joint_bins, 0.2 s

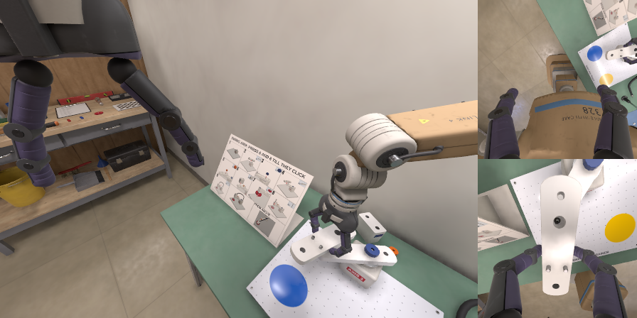R joints 116 46 -118 128 -72 8 -23, 312 -301 207, 0 -1 -100, -98 -20 0, 43, tips 0 -30 146, 0 30 147. L joints 171 -8 -125 80 -63 86 -98, 276 65 546, 0 0 -100, 0 -100 0, 126, tips 0 75 146, 0 -74 147. Torso joints 574. Base. Camera 102 -21 660, 79 -18 -58, -22 -98 0

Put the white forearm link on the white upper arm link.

120 122 127 127 131 120 125 58 128 128 128 128 128 127 128 128 128 128 128 128 128 255 128 128 128 128 128 128 128 128 128 128
